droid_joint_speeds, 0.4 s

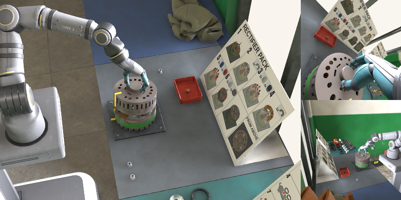R joints 88 -52 80 117 34 46 11, 455 16 147, -10 -17 -98, 85 -53 0, 38, tips 13 15 104, 20 66 105, 5 66 105. Torso joints 495. Base. Camera 315 -1001 1279, 12 64 -76, 98 -21 -2

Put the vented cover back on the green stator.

[-0.01, 0.01, -0.02, 0.02, 0.01, 0.00, 0.01, 0.72, 0.000, 0.006, -0.001, 0.000, -0.011, -0.003, 0.000, -0.010, -0.002, 0.000, 0.000, 0.000, 0.000]
